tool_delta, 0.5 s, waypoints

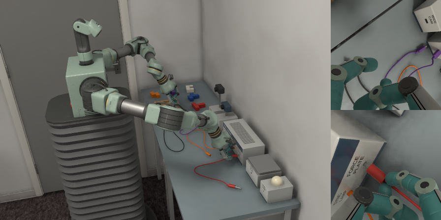R 237 986 1397, 46 89 9, -87 46 -17, 15, tips 0 28 100, 8 4 145, -9 4 145. L 5 894 1831, 46 88 7, 87 -47 12, 31, tips 0 -29 103, 18 -10 146, -19 -10 146. Base. Camera 1033, -3 46 89, 100 7 0

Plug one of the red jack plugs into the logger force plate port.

R500479506501500500490i488495494m513495493 L500500500500500500501t500500500i500500500m500500500 B500500500
